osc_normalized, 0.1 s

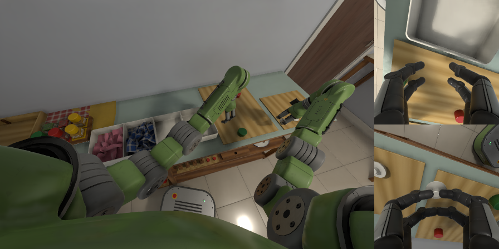R 589 -458 78, 16 15 -98, -68 73 0, 8, tips 18 -12 130, 18 12 130, -18 6 127, -18 -6 128. L 548 -120 94, 2 1 -100, 75 66 2, 48, tips 18 32 147, 18 -32 147, -18 -32 147, -18 32 147. Base. Head 9 57. Camera 103 8 661, 53 8 -84, 15 -99 0

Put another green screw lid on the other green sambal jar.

[0.000, 0.000, 0.000, 0.000, 0.000, 0.000, 1.00, 0.000, 0.000, 0.000, 0.000, 0.000, 0.000, 0.000, 0.000, 0.000, 0.000, 0.000, 0.000, -0.058, -0.163, -0.012, 0.001, 0.001, 0.023, 0.24, 0.000, 0.000, 0.000, 0.000, 0.000, 0.000, 0.000, 0.000, 0.000, 0.000, 0.000, 0.000, 0.000, 0.000, 0.000, 0.000, 0.000]
